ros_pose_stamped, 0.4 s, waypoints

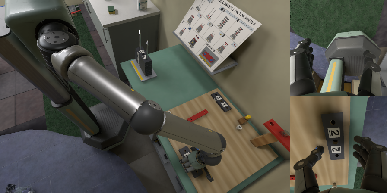R 425 -722 894, 0 0 -100, -100 0 0, 75, tips 0 -47 145, 23 45 147, 0 45 147, -23 46 146. L -21 363 471, -17 -12 -98, 96 -25 -13, 126, tips 0 76 145, 23 -74 147, 0 -74 147, -23 -74 147. Base. Camera 154 -676 1701, 24 45 -86, 90 -44 2
right_pose: {position: {x: 0.4254, y: -0.7215, z: 0.8942}, orientation: {x: -0.706, y: 0.709, z: 0.000, w: 0.002}}
right_gripper: {position: 0.0749}
right_thumb: {thumb_x: 0.0000, thumb_y: -0.0474, thumb_z: 0.1448}
right_index: {index_x: 0.0230, index_y: 0.0455, index_z: 0.1469}
right_middle: {middle_x: 0.0000, middle_y: 0.0452, middle_z: 0.1469}
right_ring: {ring_x: -0.0230, ring_y: 0.0459, ring_z: 0.1463}
left_pose: {position: {x: -0.0213, y: 0.3627, z: 0.4714}, orientation: {x: -0.783, y: -0.613, z: 0.104, w: 0.004}}
left_gripper: {position: 0.1261}
left_thumb: {thumb_x: 0.0000, thumb_y: 0.0757, thumb_z: 0.1449}
left_index: {index_x: 0.0230, index_y: -0.0741, index_z: 0.1465}
left_middle: {middle_x: 0.0000, middle_y: -0.0741, middle_z: 0.1465}
left_ring: {ring_x: -0.0230, ring_y: -0.0741, ring_z: 0.1465}
base: {forward: 0.0000, left: 0.0000, turn_left: 0.000}

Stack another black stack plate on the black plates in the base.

right_pose: {position: {x: 0.4264, y: -0.7212, z: 0.8514}, orientation: {x: -0.706, y: 0.708, z: 0.008, w: -0.005}}
right_thumb: {thumb_x: 0.0000, thumb_y: -0.0470, thumb_z: 0.1448}
right_index: {index_x: 0.0230, index_y: 0.0458, index_z: 0.1469}
right_middle: {middle_x: 0.0000, middle_y: 0.0447, middle_z: 0.1468}
right_ring: {ring_x: -0.0230, ring_y: 0.0459, ring_z: 0.1462}
left_pose: {position: {x: -0.0214, y: 0.3624, z: 0.4715}, orientation: {x: -0.783, y: -0.613, z: 0.105, w: 0.004}}
base: {forward: 0.0001, left: 0.0001, turn_left: 0.000}
